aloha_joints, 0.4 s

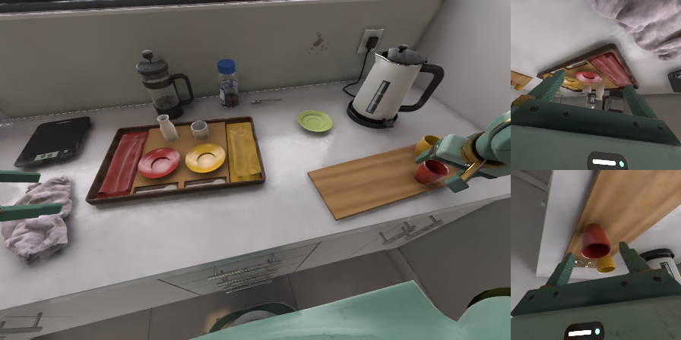R joints 48 112 -60 129 76 -66 102, 363 -547 79, 35 -35 -87, 71 70 0, 81. L joints 101 95 -93 119 126 -62 -17, 446 365 131, 42 -49 -77, 76 65 0, 109. Torso joints 275. Base. Head -12 52. Camera 165 -16 453, 60 -13 -79, -21 -98 0
[1.757, 1.663, -1.622, 2.072, 2.206, -1.078, -0.294, 0.99, 0.843, 1.949, -1.050, 2.244, 1.328, -1.150, 1.775, 0.74, 0.275, 0.000, 0.000, 0.000, -0.209, 0.907]

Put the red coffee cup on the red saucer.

[1.757, 1.663, -1.622, 2.072, 2.206, -1.077, -0.294, 0.99, 0.819, 1.887, -1.094, 2.182, 1.241, -1.108, 1.787, 0.68, 0.275, 0.000, 0.000, 0.000, -0.210, 0.907]
